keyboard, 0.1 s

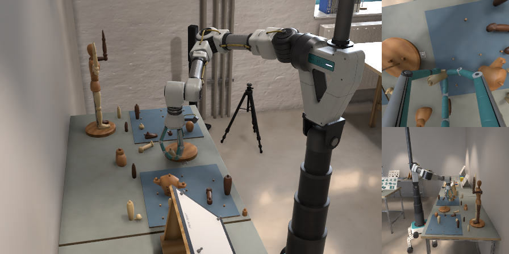R -70 968 1566, -2 100 0, -47 -1 -88, 19, tips 0 -20 198, 9 5 197, -15 9 199. Base. Camera 1050, 0 47 88, 100 0 0

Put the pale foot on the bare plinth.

> d11 f3 w16 q8 x15
